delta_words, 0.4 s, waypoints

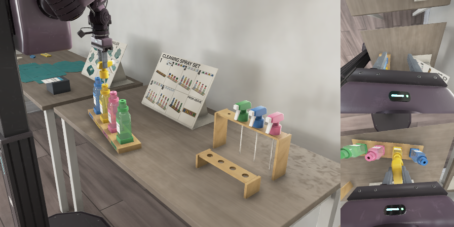R -297 385 1434, -1 100 1, -61 -1 79, 23. L -369 335 1782, 0 100 -1, 88 0 47, 58. Base. Camera 679, 0 40 92, 100 0 0

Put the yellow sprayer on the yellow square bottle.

R down 31 near 1 tipaway 0 close 23 L right 0 tipaway 0 B500500500
